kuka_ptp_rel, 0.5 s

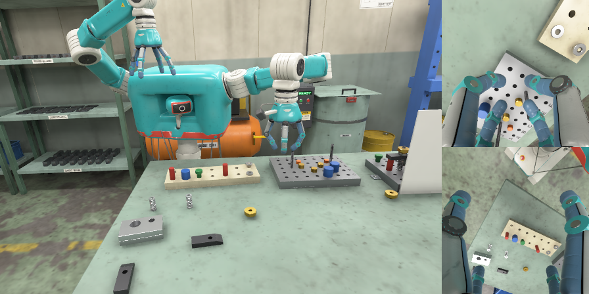R joints 121 21 -53 73 113 -115 -1, 353 39 322, 0 0 -100, 0 100 0, 126, tips 0 -73 123, 72 0 123, 0 72 123, -72 0 123. L joints 77 90 -63 97 -78 95 -64, 445 461 122, 0 0 -100, 1 -100 0, 35, tips 0 24 123, 24 0 123, 0 -24 123, -24 0 123. Torso joints 360. Base. Camera 1156 452 395, -91 -22 -36, -22 97 -4

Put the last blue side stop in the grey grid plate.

R: PTP_REL {A1 -0.05, A2 0.06, A3 0.00, A4 0.06, A5 0.00, A6 0.01, A7 -0.02}
L: PTP_REL {A1 4.01, A2 -13.03, A3 1.01, A4 3.99, A5 -2.04, A6 2.12, A7 6.56}
L: GRIP(35.4)
